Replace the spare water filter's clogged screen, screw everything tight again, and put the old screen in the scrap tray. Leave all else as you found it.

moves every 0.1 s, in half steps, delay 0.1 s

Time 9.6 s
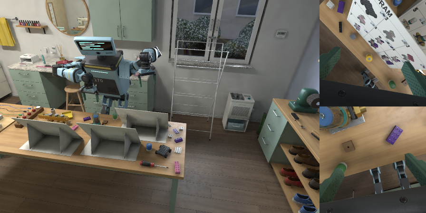C531 R357707618500600500403500524110e286650648 L482656595510598482411501454110e493617679

hold
hold
hold
hold
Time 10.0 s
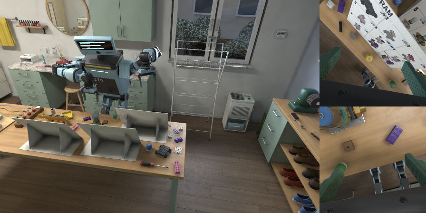C531 R357707618500600500403500524110e286650648 L482656595510598482411500454110e493616679

L500498500
R492496502500502500500
R475492509500508500500
R456488515500512500500
R441484520500516500500
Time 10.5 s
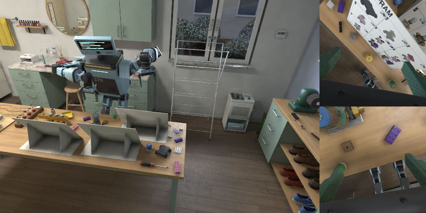C531 R355706618500600500404500526110e284649649 L482656595510598482411500454110e493616679

R429480523500520500500
R423478524500522500500
R421476524500522500500
R420476527500522500500e432484545
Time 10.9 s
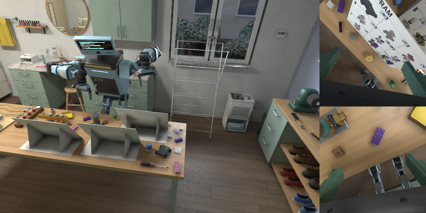C531 R339702624500600499409500541110e266647657 L482656595510598482411500454110e493616679

R420476527500522502500
R421476522502522502500
R423476522502522500500 L500500500500498500500
R421478522500522500500
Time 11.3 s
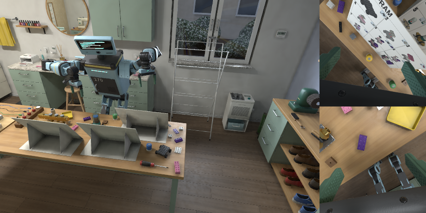C531 R324697628500600500416500554110e255645665 L482656595510598482411500454110e493616679

R419478525500522502500e443492561
R419476525500522502500
R423474524500522500500 L500500500
R421474524500522500500
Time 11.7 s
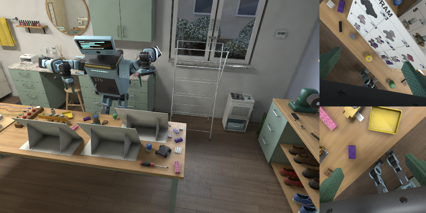C531 R306692634500600499426500567110e243644678 L482655595510598482412500453110e493615679

R419474525500522500500
R419474525502522502500e464500565
R427476523502522502500
R437480521500518500500
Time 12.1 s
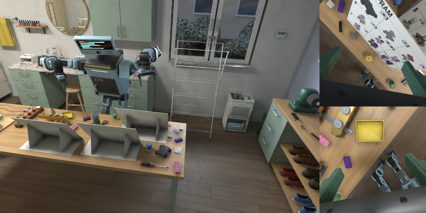C531 R287686640500600500440500580110e233645695 L482656595510598482411500453110e493616679

R449486519500514500500
R462490512500510502500
R475492507500508502500
hold
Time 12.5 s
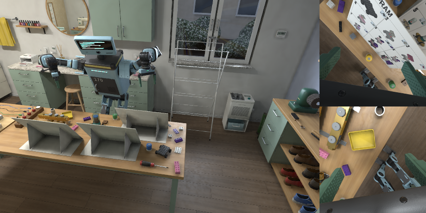C531 R277683643499600500448500585110e230647701 L482655595510598482412500453110e493616679

R498500500
R500500500
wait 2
L502500502
L505500503498498502500
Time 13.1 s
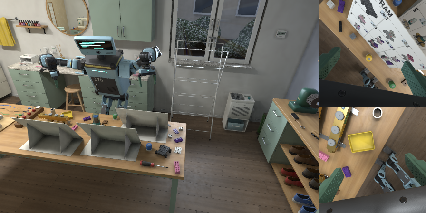C531 R276683643499600500449500586110e229647702 L482656595510598482412500453110e493616679

L507500505499496504500
L512502508499496504500
L514502509499494506500
L517502513498492509500
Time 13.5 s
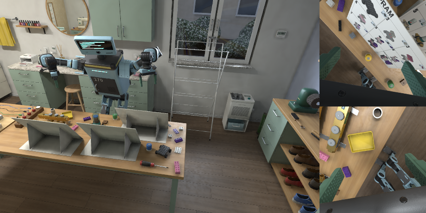C531 R276683643499600500449500586110e229647702 L483656596508598481413498452110e494617680

L519504514498492509500
L519508514498492511500
L519508514498490513500
L519510514498490513500e524536516
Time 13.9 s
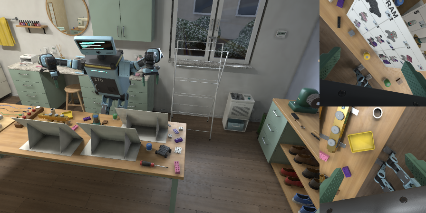C531 R276683643499600500449500586110e229647702 L488657599501598480417490446110e499622685

L517512515497490515500
L515516515497490517500
L511518514499490516500e523544512
L506518511499492516500
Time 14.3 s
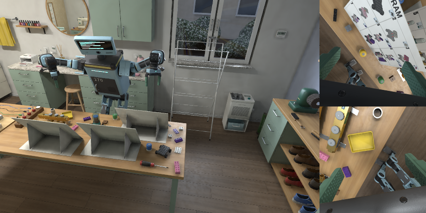C531 R276683643499600500449500586110e229647702 L491659602493597478422480441110e503629687

L504520507500494518500e521550504
L499520504500494518500e520556498
L492522500500496520500e517556492
L485522497500498520500e514554489
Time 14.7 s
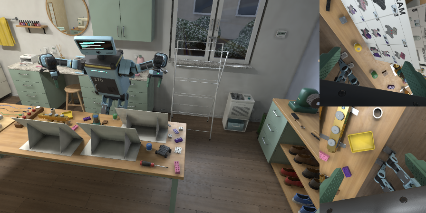C531 R276683643499600500449500586110e229647702 L492663603481595476429470437110e508640688

L476520493500498520500e511554483
Re500496502 L469518486500500518500e507552474
L459518480502504518500e503552465
L452512475500508520500e499548457
